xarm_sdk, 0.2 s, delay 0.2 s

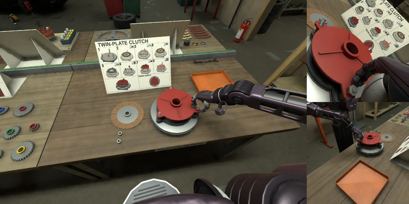R 400 -299 978, 0 0 -100, 90 43 0, 30, tips 13 18 105, 20 60 105, 6 61 105, -8 34 55, -18 33 50. Base. Head -13 52. Camera 123 -21 1448, 60 -14 -79, -23 -97 0
arm.set_servo_cartesian([400.5, -299.4, 978.3, -180.0, 0.0, 115.8])
arm.set_gripper_position(313)
arm.move_thumb(12.8, 18.1, 104.7)
arm.move_index(20.0, 60.1, 105.0)
arm.move_middle(5.6, 60.6, 104.8)
arm.move_ring(-8.2, 33.5, 55.2)
arm.move_little(-17.6, 33.2, 49.6)
base.move(0.0, 0.0, 0.0)
head.move(-13.2, 52.0)

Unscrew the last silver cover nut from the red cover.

arm.set_servo_cartesian([401.5, -298.5, 973.4, -180.0, 0.0, 115.8])
arm.move_thumb(13.0, 18.2, 104.7)
arm.move_index(19.9, 60.0, 105.4)
arm.move_middle(6.0, 60.5, 104.8)
arm.move_ring(-8.3, 33.4, 55.1)
arm.move_little(-17.4, 33.3, 49.7)
base.move(0.0, 0.1, 0.0)
